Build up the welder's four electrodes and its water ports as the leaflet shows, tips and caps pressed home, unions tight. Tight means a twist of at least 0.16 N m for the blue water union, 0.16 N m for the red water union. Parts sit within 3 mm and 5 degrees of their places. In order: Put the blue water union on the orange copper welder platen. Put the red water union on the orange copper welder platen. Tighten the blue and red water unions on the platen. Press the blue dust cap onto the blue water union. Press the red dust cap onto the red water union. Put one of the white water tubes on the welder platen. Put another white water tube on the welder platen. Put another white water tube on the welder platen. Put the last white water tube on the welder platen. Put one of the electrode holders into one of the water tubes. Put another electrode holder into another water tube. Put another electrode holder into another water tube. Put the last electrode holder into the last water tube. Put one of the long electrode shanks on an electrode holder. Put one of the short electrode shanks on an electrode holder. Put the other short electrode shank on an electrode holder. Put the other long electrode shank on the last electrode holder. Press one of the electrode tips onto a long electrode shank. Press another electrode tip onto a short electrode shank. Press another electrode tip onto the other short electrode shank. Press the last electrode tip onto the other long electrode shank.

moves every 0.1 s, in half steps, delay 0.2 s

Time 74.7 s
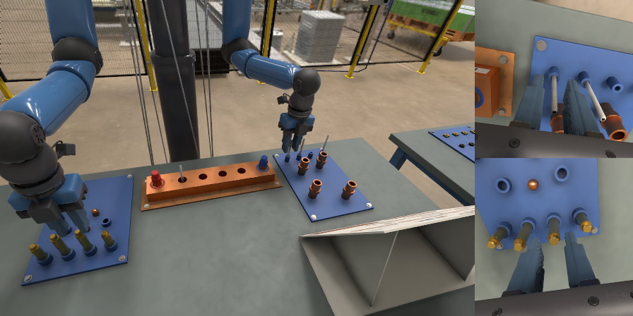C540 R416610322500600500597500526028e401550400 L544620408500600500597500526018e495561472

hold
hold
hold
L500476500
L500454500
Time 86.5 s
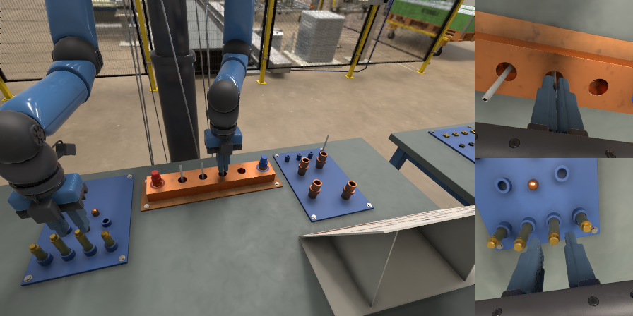C540 R416610322500600500597500526028e401550400 L489621382500600500597500526005e496561461

hold
hold
L500502500500500500525
hold
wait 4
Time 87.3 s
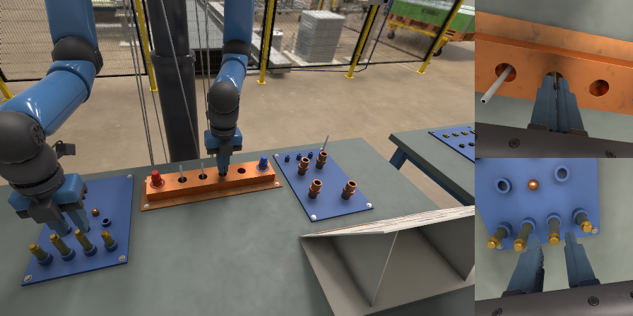C540 R416610322500600500597500526028e401550400 L489621382500600500597500526016e496561461

hold
hold
L497490507
L495476518
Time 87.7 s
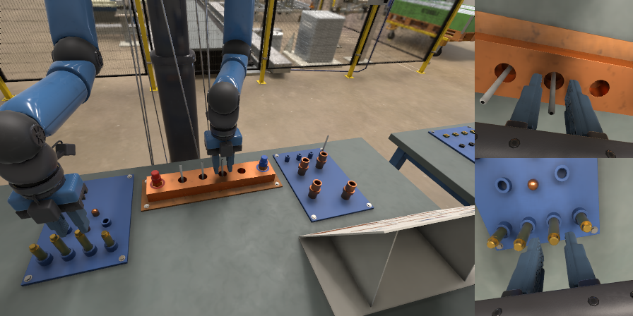C540 R416610322500600500597500526028e401550400 L489621382500600500597500526030e496561461

L496464529
L498458536
L517464535500500500496
L550478533
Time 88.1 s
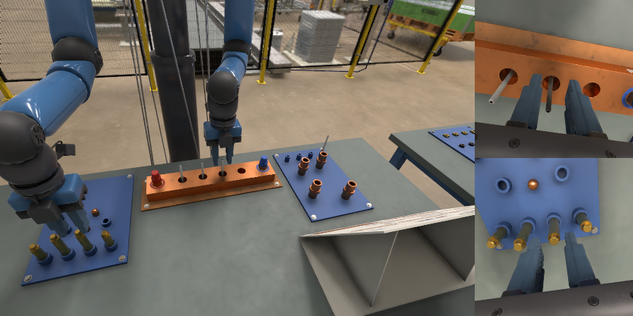C540 R416610322500600500597500526028e401550400 L488614387500600500597500526030e497561467

L577488534
L591494532
L597496530
L599496531
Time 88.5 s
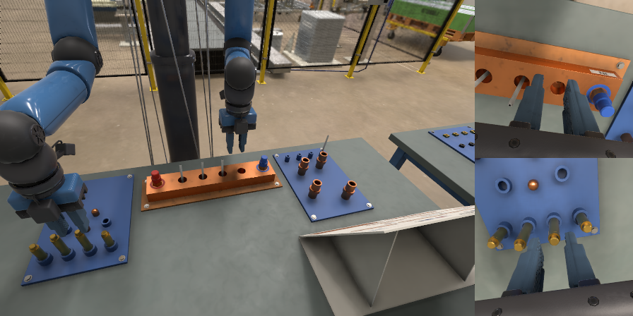C540 R416610322500600500597500526028e401550400 L503610395499600500597501526026e497561474

L599496531
L599496531
L599496531
L601498529
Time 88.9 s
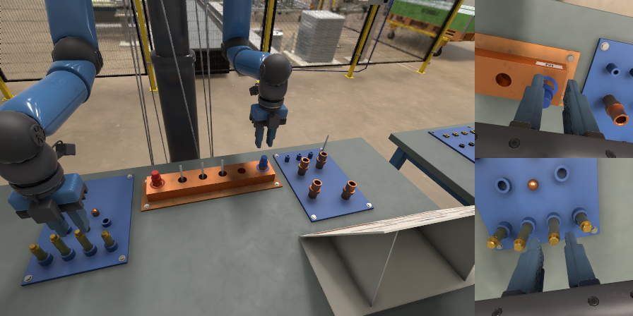C540 R416610322500600500597500526028e401550400 L525609401499600500597501526026e495561475

L601498529
L599496531
L601496529
L601496529
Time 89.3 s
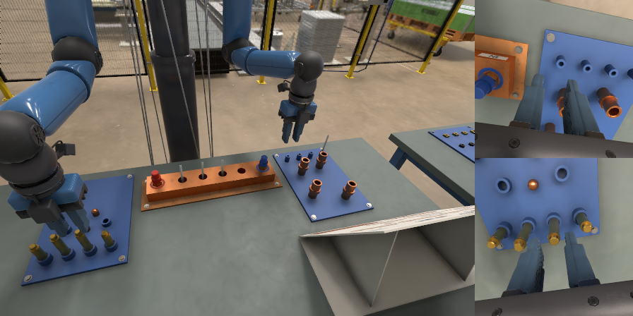C540 R416610322500600500597500526028e401550400 L547609408499600499597501526026e497561469

L596496528
L593496528
L578496524
L555498515
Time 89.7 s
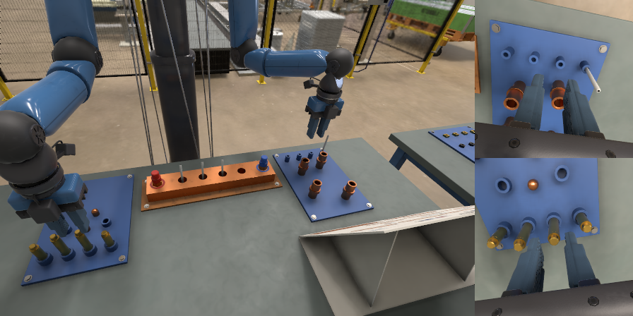C540 R416610322500600500597500526028e401550400 L568608415499600499597501526026e506560463

L533498509
hold
hold
hold
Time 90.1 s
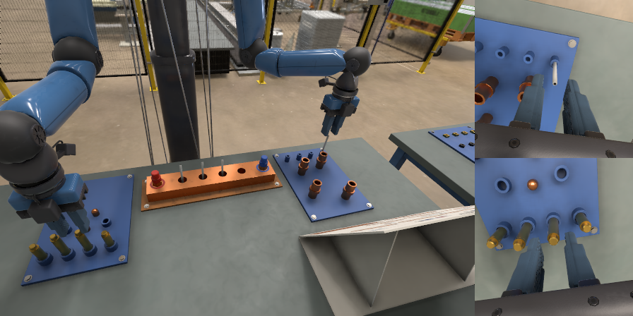C540 R416610322500600500597500526028e401550400 L576608417499600500597501526026e510560461

hold
L500514500
L501530502
L501544502
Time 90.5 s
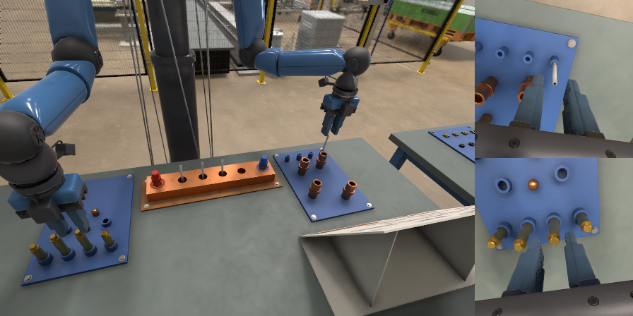C540 R416610322500600500597500526028e401550400 L576609417500600500597500526026e510560461

L500548500
L498540501
L498526501
L500512500
